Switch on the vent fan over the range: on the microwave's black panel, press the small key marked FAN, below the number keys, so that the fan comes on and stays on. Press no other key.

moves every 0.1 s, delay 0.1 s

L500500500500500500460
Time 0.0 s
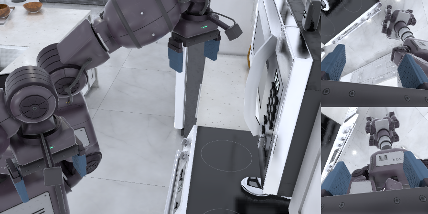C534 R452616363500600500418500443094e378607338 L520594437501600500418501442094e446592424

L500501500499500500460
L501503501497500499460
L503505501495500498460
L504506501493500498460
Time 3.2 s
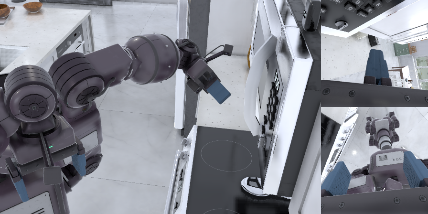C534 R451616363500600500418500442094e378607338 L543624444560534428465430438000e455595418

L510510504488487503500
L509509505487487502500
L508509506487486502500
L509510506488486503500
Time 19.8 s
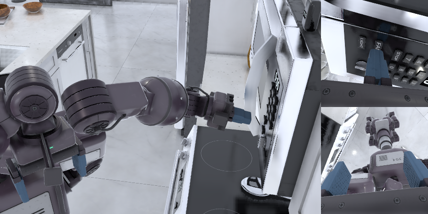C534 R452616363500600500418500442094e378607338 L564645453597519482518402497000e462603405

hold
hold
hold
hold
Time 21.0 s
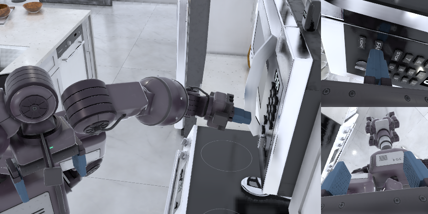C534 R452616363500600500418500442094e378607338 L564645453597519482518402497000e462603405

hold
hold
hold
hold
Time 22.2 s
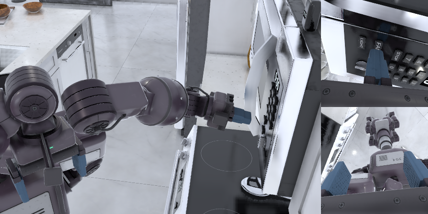C534 R452616363500600500418500442094e378607338 L564645453597519482518402497000e462603405

L494500501500499500540
L489500501500500500540
L485500502500500500540
L482500503500500500540
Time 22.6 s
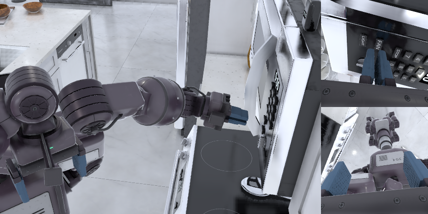C534 R452616363500600500418500443094e378607338 L560645453597518483518402497021e459603405

L480500504500500500540
L479500504500500500540
L479500503500500500540
L481500503500500500530
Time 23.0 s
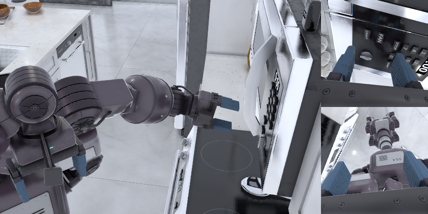C534 R452616363500600500418500443094e378607338 L553645455597518483518402497071e455601405

L484500504
L489500503
L493500502
L496499501
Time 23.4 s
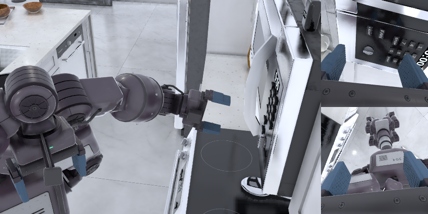C534 R452616363500600500418500442094e378607338 L546645456597518483518402497094e450600405

hold
hold
hold
hold
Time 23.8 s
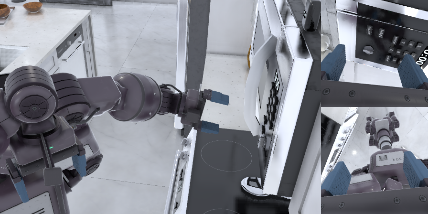C534 R452616363500600500418500442094e378607338 L546645456597518483518402497094e448600405

hold
hold
hold
hold
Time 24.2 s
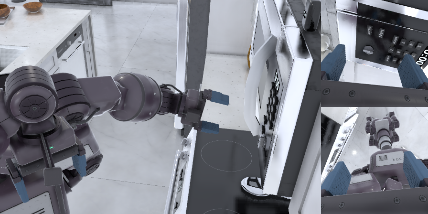C534 R452616363500600500418500442094e378607338 L546645456597518483518402497094e448600405

hold
hold
hold
hold
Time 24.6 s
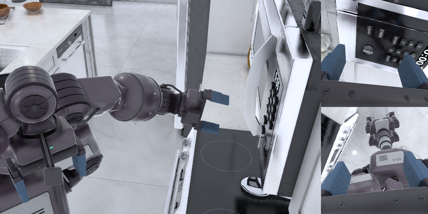C534 R452616363500600500418500442094e378607338 L546645456597518483518402497094e448600405

hold
hold
hold
hold
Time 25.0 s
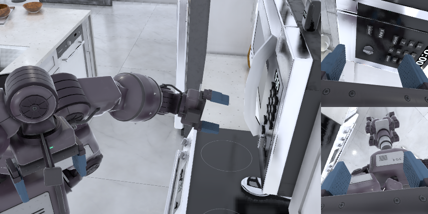C534 R452616363500600500418500442094e378607338 L546645456597518483518402497094e448600405

hold
hold
hold
hold
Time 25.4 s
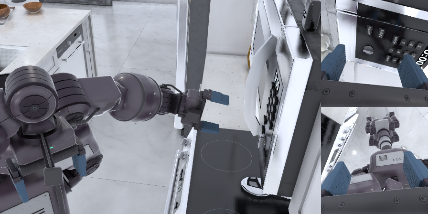C534 R452616363500600500418500442094e378607338 L546645456597518483518402497094e448600405

hold
hold
hold
hold
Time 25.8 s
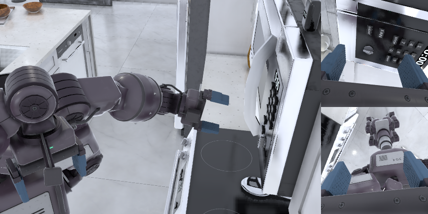C534 R452616363500600500418500442094e378607338 L546645456597518483518402497094e448600405

hold
hold
hold
hold
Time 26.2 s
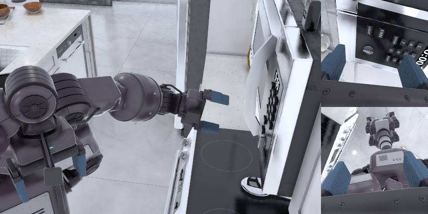C534 R452616363500600500418500442094e378607338 L546645456597518483518402497094e448600405

done
